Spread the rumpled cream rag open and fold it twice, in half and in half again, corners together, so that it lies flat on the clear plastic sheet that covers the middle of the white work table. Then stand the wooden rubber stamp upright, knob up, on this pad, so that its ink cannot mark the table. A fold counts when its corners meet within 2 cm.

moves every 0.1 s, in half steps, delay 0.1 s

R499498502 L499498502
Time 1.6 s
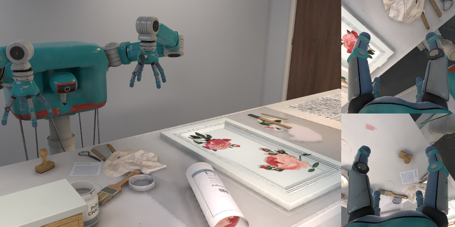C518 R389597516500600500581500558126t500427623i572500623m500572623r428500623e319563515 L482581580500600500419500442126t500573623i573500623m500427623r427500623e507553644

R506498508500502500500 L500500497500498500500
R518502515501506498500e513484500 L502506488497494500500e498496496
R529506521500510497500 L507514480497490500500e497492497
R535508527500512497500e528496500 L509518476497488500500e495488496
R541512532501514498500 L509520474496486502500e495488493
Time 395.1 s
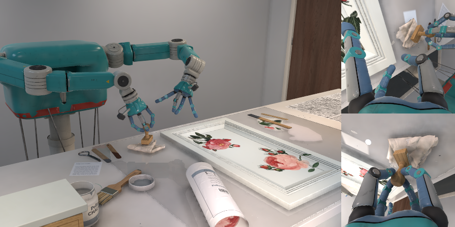C518 R480624571542590509479500598021t500484622i517500623m500518622r482500622e387572551 L509615597461584461472449418022t500518623i593500612m500482623r406500610e512563689

R499506502i484499492m498485492r518499491
R497504500i484499492m498485492r518499491
R497504500i484499492m498485492r518499491
R497504500i484499492m498485493r518499491
R499504502i484499492m498485493r518499491
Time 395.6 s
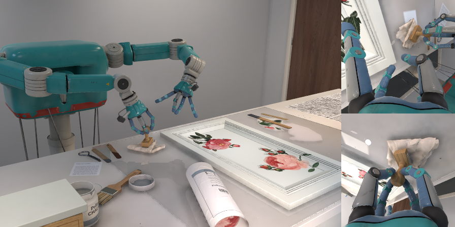C518 R480627571542590509479500598020t500484622i516500623m500518622r482500622e387574551 L509615597461584461472449418022t500518623i593500612m500482623r406500610e512563689

R499502502i484499492m498485493r518499491
Ri484499492m498485492r518499491
Ri484499492m497485492r518499491
Ri484499492m497485492r518499491
Ri484499492m497485493r518499491
Ri484499492m497485493r518499491
Ri484499492m497485493r518499491
Ri484499492m497485492r518499491
R500498503i484499492m497485492r518499491
R500500503i484499492m497485492r518499491
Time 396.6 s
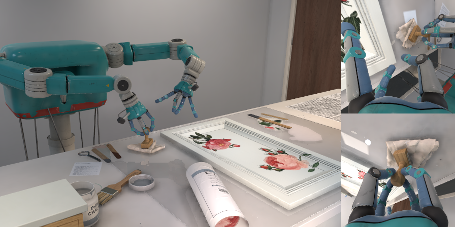C518 R480628571542590509479500598021t500484622i516500623m500518622r482500622e387575551 L509615597461584461472449418022t500518623i593500612m500482623r406500610e512563689

R499500502i484499492m497485493r518499491
Ri484499492m497485493r518499491
Ri484499492m497485493r518499491
Ri484499492m497485492r518499490
Ri484499492m497485492r518499491
Ri484499492m497485492r518499491
Rt500505498i492499497m499492497r510499496
Rt500501500i499500500m500500501r501500500
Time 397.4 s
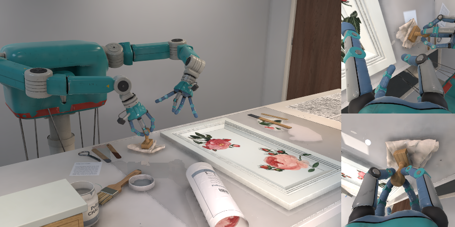C518 R480628571542590509479500598021t500484622i517500623m500518622r482500622e387575551 L509615597461584461472449418022t500518623i593500612m500482623r406500610e512563689

Rt500499500i501500500m500502500r499500500
Rt500497500i503500500m500502500r498500500
Rt500496499i504500499m500503499r497500499
Rt500492500i510500500m500508500r492500500
Rt500489500i512500500m500511500r489500500
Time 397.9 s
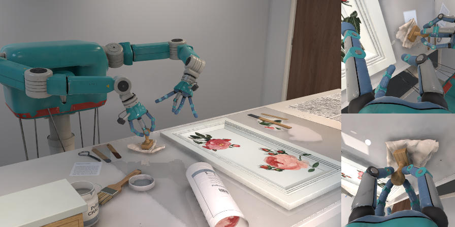C518 R480628571542590509479500598028t500479623i520500623m500521623r479500623e387575551 L509615597461584461472449418022t500518623i593500612m500482623r406500610e512563689

R499498502
Rt500494500
hold
hold
hold
R496490502t500495500i505500500m500505500r495500500
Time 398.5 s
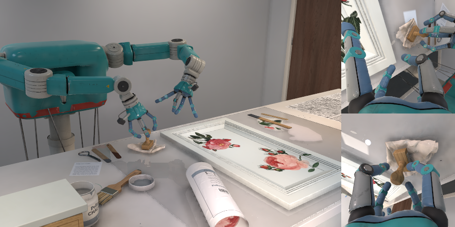C518 R480629571542590509479500598050t500468623i531500623m500531623r469500623e387575551 L509615597461584461472449418022t500518623i593500612m500482623r406500610e512563689

R494486501t500490500i510500500m500510500r490500500
R493482499
R493478499
R490474500
R488474498
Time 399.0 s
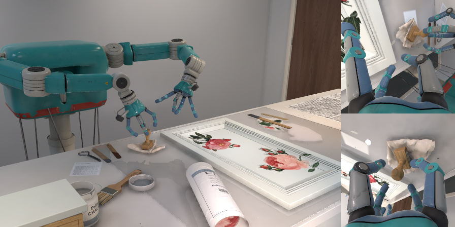C518 R478625571542590509479500598068t500459623i540500623m500540623r460500623e386574549 L509615597461584461472449418022t500518623i593500612m500482623r406500610e512563689

R485470496i501500500m500501500
R483466496
R480462496
R480458496
R474460494
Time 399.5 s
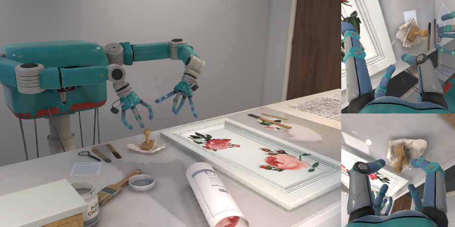C518 R474617569542590509479500598069t500459623i541500623m500541623r459500623e383570545 L509615597461584461472449418022t500518623i593500612m500482623r406500610e512563689

R468466492500504500500
R463470488502508501500
R459470487502508501500e467478468
R455474486502510501500
R450476485502510501500
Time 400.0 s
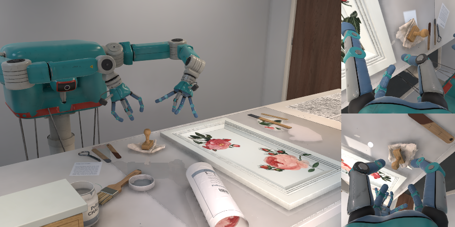C518 R465608566543590507484500599069t500459623i541500623m500541623r459500623e376564537 L509615597461584461472449418022t500518623i593500612m500482623r406500610e512562689

R449478483503510500500
R449478483503508500500
R446482484502508501500
R445484485502508501500
R449488486502506501500
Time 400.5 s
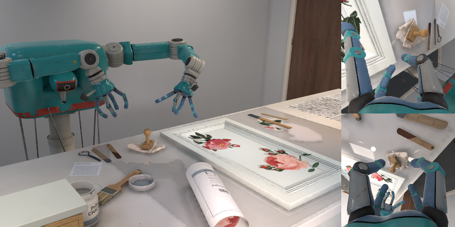C518 R449603561543590505494498600069t500459623i541500623m500541623r459500623e362561526 L509615597461584461472449418022t500518623i593500612m500482623r406500610e512562689

R452494486502506501500
R458494488502506501500
R465494489500504500500
R480496493500502500500
hold
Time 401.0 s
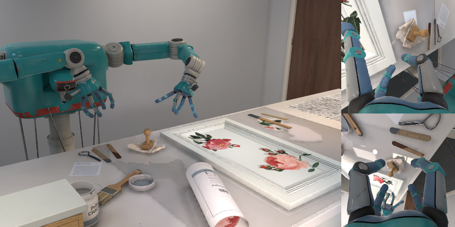C518 R439603558543590503498497600069t500459623i541500623m500541623r459500623e353561522 L509615597461584461472449418022t500518623i593500612m500482623r406500610e512562689

hold
hold
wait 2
L502494504t500508500m500491500
L503488505t500517500m500483500
L505484507t500523500m500476500
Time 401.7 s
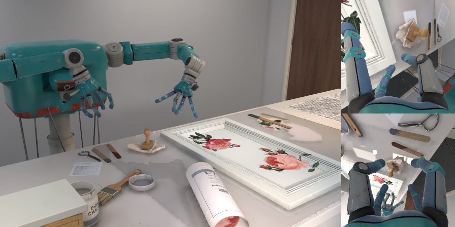C518 R439603557543590504499497600069t500459623i541500623m500541623r459500623e353561521 L509615598461584461472449418025t500519623i593500612m500481623r406500610e511562689

L505480507t500526500m500473500
L506478508t500524500m500475500
L505480509
L505482509
L505482507
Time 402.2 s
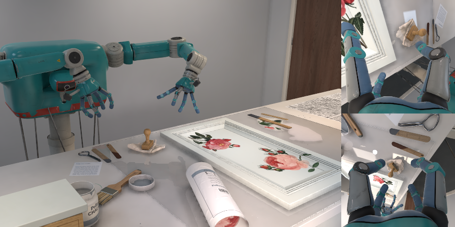C518 R439603557543590504499497600069t500459623i541500623m500541623r459500623e353561521 L511611599461584461472449418093t500554624i593500612m500447624r406500610e511560690

L505484507
R499496502 L503486505m500499500
hold
hold
L499496502
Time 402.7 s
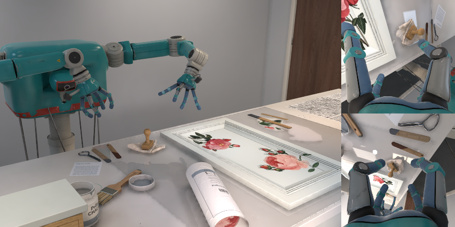C518 R439603558543590504499497600069t500459623i541500623m500541623r459500623e353561521 L512608601461584461472449418099t500557624i593500612m500444623r406500610e511559691

hold
hold
hold
hold
hold
